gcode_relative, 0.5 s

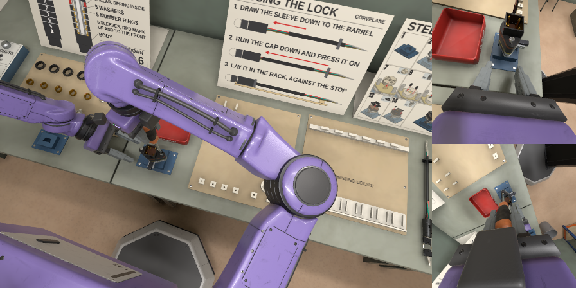R 398 12 235, -1 -2 -100, -98 20 1, 30. L 392 112 33, 6 -76 -64, -100 -8 0, 50. Base. Camera 218 -217 787, 34 13 -93, 34 -94 0

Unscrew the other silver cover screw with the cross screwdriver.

T1 G91 G1 X-0.6 Y1.7 Z2.4 A-0.2 B0.2 C-56.2 S0.1
